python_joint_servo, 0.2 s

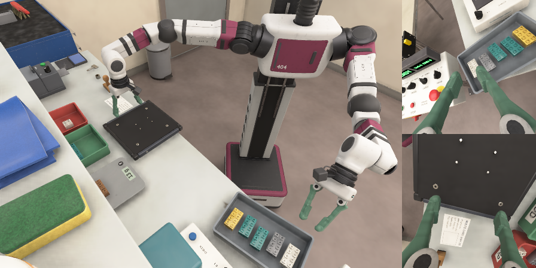R joints -26 94 45 -67 77 -104, 220 -667 67, 2 2 -100, 75 -66 0, 100. L joints 73 4 33 -149 59 -41, 696 -41 145, 59 -43 -68, -74 -64 -22, 28. Torso joints 728. Camera 968 -316 758, -67 -4 -74, -6 100 1
right.servo_j([-0.456, 1.636, 0.790, -1.169, 1.336, -1.807])
right.gripper.move(0.100)
left.servo_j([1.276, 0.066, 0.581, -2.609, 1.027, -0.723])
left.gripper.move(0.028)
torso.move(0.728)

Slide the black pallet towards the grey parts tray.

right.servo_j([-0.406, 1.596, 0.666, -1.244, 1.368, -1.895])
left.servo_j([1.237, 0.087, 0.605, -2.581, 0.955, -0.570])
